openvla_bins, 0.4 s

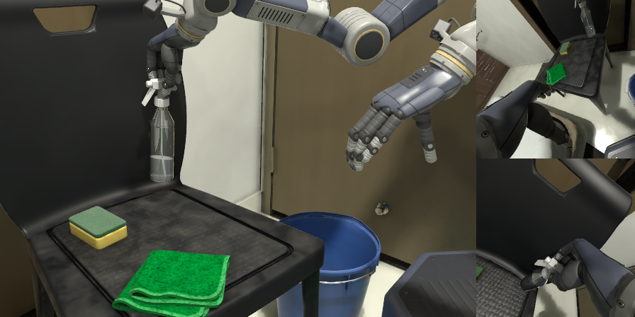R -150 -139 926, -14 89 43, -65 -41 65, 11, tips 16 33 124, 21 59 125, 4 57 124, -13 54 121, -28 56 109. L 228 -4 691, 0 92 38, 100 -3 7, 96, tips 15 12 123, 21 -106 124, 4 -106 125, -13 -107 122, -28 -104 102. Camera 904, 0 -92 -38

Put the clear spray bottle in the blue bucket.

192 113 142 128 128 128 0 127 128 128 128 128 128 128 129 129 128 128 128 128 128 128 128 128 128 128 128 128 255 128 128 128 128 128 128 128 128 128 128 128 128 128 128 128
